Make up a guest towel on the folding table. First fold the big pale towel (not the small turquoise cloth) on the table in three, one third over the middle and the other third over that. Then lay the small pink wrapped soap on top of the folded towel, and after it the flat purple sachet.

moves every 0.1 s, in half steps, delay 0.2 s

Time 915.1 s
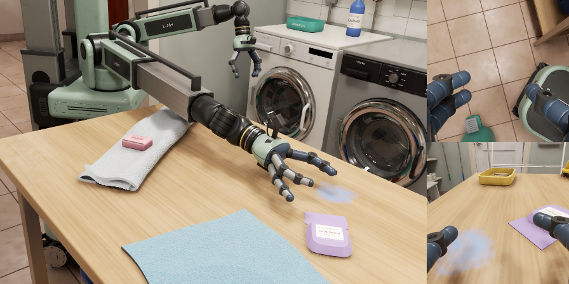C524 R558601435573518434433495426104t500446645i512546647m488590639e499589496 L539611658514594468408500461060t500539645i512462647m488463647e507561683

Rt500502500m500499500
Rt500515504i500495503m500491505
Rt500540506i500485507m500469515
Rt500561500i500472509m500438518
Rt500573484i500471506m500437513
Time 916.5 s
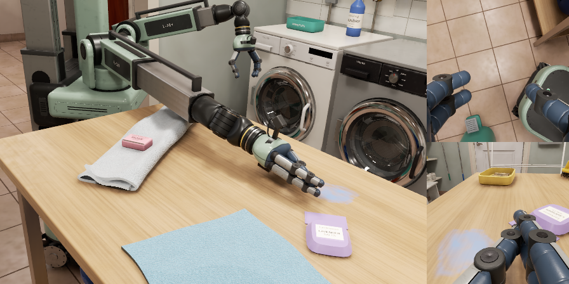C524 R558602435573518434433495426000t500522643i512526658m488526658e500590496 L539612658514594468408500461060t500539645i512462647m488463647e507561683

Rt500517485i500491499e500504500 L499534502e500536500
R500496500t500518484e500504500 L499528502e502532501
Rt500518484i500490499 L499520502
Rt500518484m500491499
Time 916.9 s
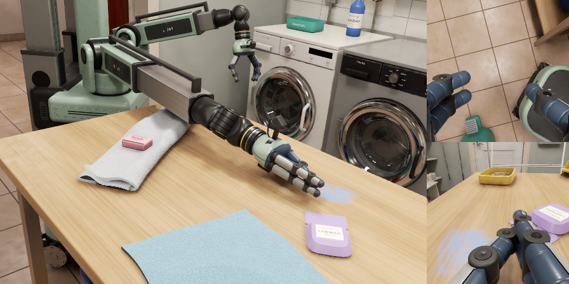C524 R558602435573518434433495426000t500521643i512525658m488525658e500590496 L539617658514594468408500461060t500539645i512462647m488463647e507567683

Rt500517485
Rt500517484i500492499
Rt500515486
Rt500520481m500493499
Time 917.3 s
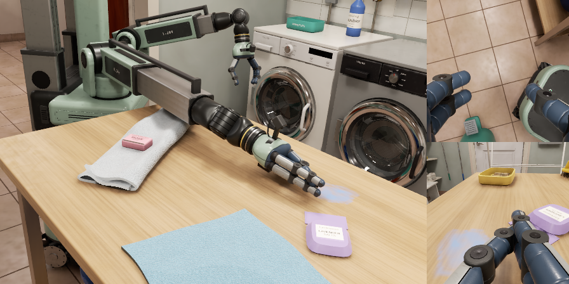C524 R558602435573518434433495426000t500520643i512524658m488524658e499591496 L539619658514594468408500461060t500539645i512462647m488463647e507568683

Rt500520481i500494499
Rt500516485
R496498499500502500500t500516485
R492498493502506501500t500516485i500495500m500494500
R488500486502510501500t500517484m500495500
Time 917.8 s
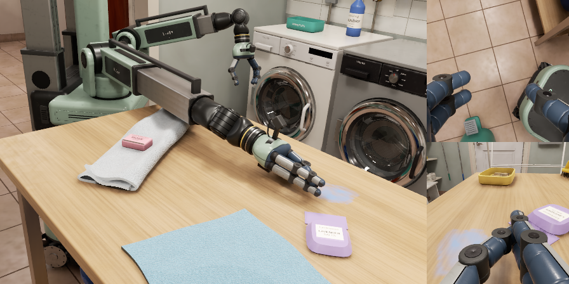C524 R558602435573518434433495426000t500518642i512522658m488522658e499591496 L539619658514594468408500461060t500539645i512462647m488463647e507568683

R485500481504512501500t500516484
R484502478504514501500t500516484i500496500m500495500
R484504478504514501500t500515485
R484508478502514501500t500516484
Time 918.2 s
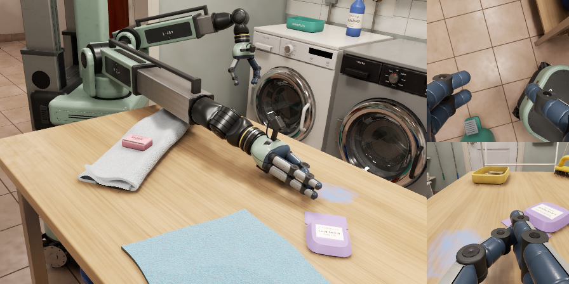C524 R556602432569519430429496430000t500518641i512522658m488523658e500590495 L539619658514594468408500461060t500539645i512462647m488463647e507568683

R487512481502512501500t500514485i500497500m500498500
R491514487t500516485i500497500m500499500
R496514493t500515486i500497500m500498500
R499510498i500496500
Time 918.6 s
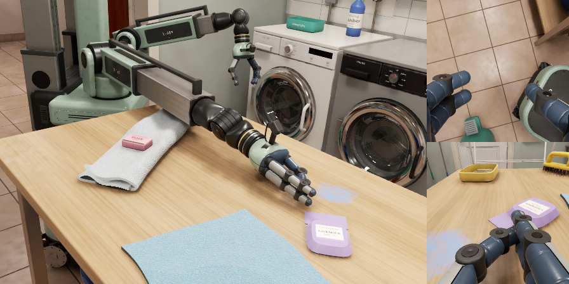C524 R554604429564520426425497434000t500519639i512524658m488525658e500591495 L539619658514594468408500461060t500539645i512462647m488463647e507568683

Ri500496500
hold
Rt500514487i500497500
R499498502t500513487i500496500
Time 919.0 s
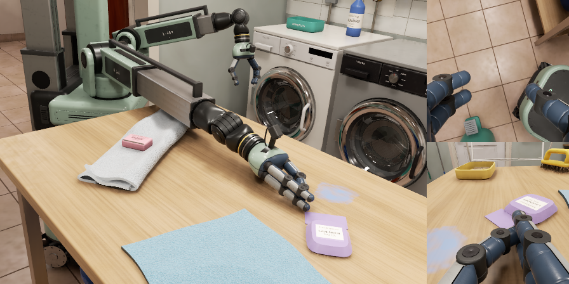C524 R553606428563521425424497435000t500520639i512525658m488525658e500593494 L539619658514594468408500461060t500539645i512462647m488463647e507568683

hold
Ri500497500
R499500502t500512489i500496500
R501502502
hold
Rt500512490
R500500500
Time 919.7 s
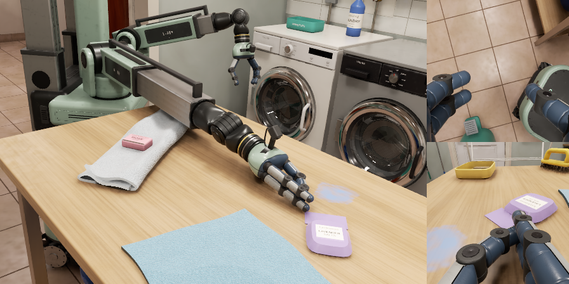C524 R553606428563521425424497435000t500520639i512525658m488525658e500593495 L539619658514594468408500461060t500539645i512462647m488463647e507568683

hold
R500500500t500512490i500496499
Rt500515487i500496499
Rt500513489i500496499
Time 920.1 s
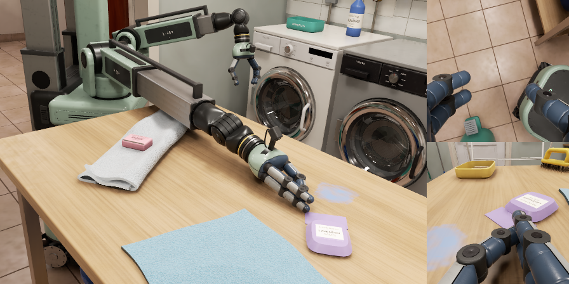C524 R553606428563520425424497435000t500520640i512525658m488525658e500593494 L539619658514594468408500461060t500539645i512462647m488463647e507568683

Rt500513490i500495498
Rt500512491m500497499
Ri500497498
Rt500512491i500497498m500496499
Rt500514489i500496499m500494498
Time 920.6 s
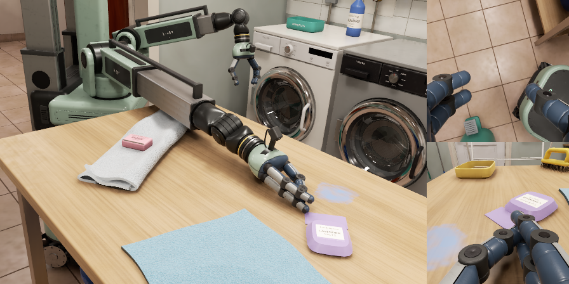C524 R553607428563520425424497435000t500522639i512523656m488527658e501594494 L539619658514594468408500461060t500539645i512462647m488463647e507568683

Rt500510493m500494498
R499500502t500510492
Rm500490497
R499500504t500507494m500487497
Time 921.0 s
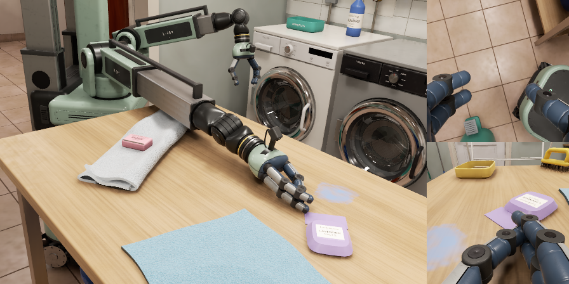C524 R553607428563520425424497435000t500524639i512524656m488526657e500594494 L539619658514594468408500461060t500539645i512462647m488463647e507568683

R499500504t500508493i500494500m500491498
R498500506502500501500t500506494
R498500508t500507493i500494500
R496500507501500502500t500506493m500493499
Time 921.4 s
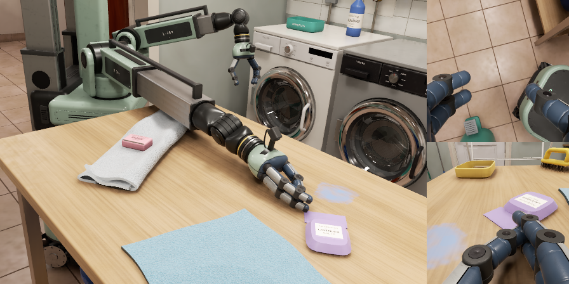C524 R553607428563520425424497435000t500524639i512525657m488523656e500594495 L539619658514594468408500461060t500539645i512462647m488463647e507568683

R495500509501500502500
R495500511t500510492i500494499m500493500
R492498512504500501500t500508494
R492500512t500510492
